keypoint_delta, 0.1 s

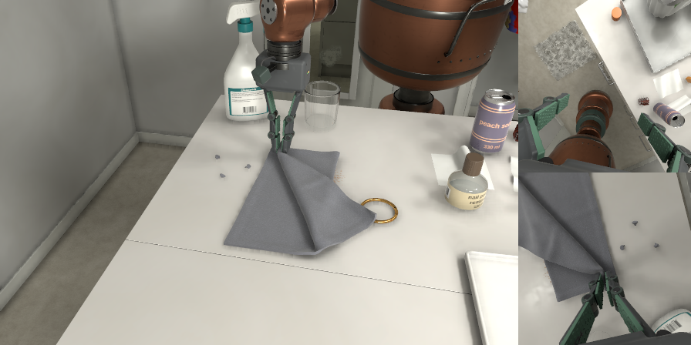R 34 535 856, -3 99 -10, -96 0 29, 7. L 749 298 1001, 0 100 0, -85 0 -52, 138. Camera 571, -1 58 81, 100 2 0

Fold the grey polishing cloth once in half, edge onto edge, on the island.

R500500500496501502504501499 L500500500
